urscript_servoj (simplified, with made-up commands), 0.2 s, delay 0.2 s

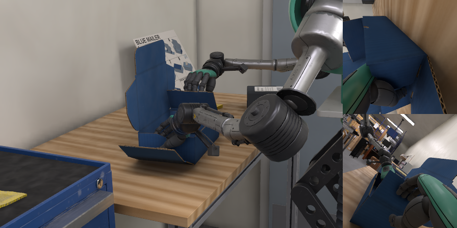R joints 32 33 -27 73 116 -82 -87, 467 -116 108, -4 63 -77, -5 77 63, 45, tips 15 17 124, 21 76 125, 4 78 126, -13 77 121, -27 79 109. L joints 14 50 -42 111 37 -28 -58, 481 135 26, 77 8 -64, -6 100 6, 0, tips 18 -43 123, 22 -56 126, 4 -51 125, -12 -50 120, -27 -55 109. Torso joints 350. Base. Camera -150 1273 484, 45 -86 -26, -89 -45 -3
right: servoj([0.5632, 0.5752, -0.4708, 1.2800, 2.0327, -1.4343, -1.5198])
right: rq_move(136)
right: set_thumb([0.015, 0.017, 0.124])
right: set_index([0.021, 0.076, 0.125])
right: set_middle([0.004, 0.078, 0.126])
right: set_ring([-0.013, 0.077, 0.121])
right: set_little([-0.027, 0.079, 0.109])
left: servoj([0.2483, 0.8653, -0.7351, 1.9425, 0.6533, -0.4907, -1.0179])
left: rq_move(255)
left: set_thumb([0.018, -0.043, 0.123])
left: set_index([0.022, -0.056, 0.126])
left: set_middle([0.004, -0.051, 0.125])
left: set_ring([-0.012, -0.050, 0.120])
left: set_little([-0.027, -0.055, 0.109])
set_torso([0.350])
set_base([0.000, 0.000, 0.0000])

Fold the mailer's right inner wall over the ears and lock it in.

right: servoj([0.5758, 0.5704, -0.5745, 1.3959, 1.8190, -1.2875, -1.4585])
right: rq_move(133)
right: set_index([0.021, 0.078, 0.126])
right: set_middle([0.004, 0.077, 0.125])
right: set_ring([-0.013, 0.078, 0.122])
left: servoj([0.2275, 0.8559, -0.7354, 1.9227, 0.6200, -0.4576, -1.0248])
left: set_thumb([0.020, -0.072, 0.108])
left: set_index([0.020, -0.039, 0.118])
left: set_middle([0.004, -0.043, 0.121])
left: set_ring([-0.012, -0.049, 0.120])
set_base([0.000, 0.000, 0.0001])
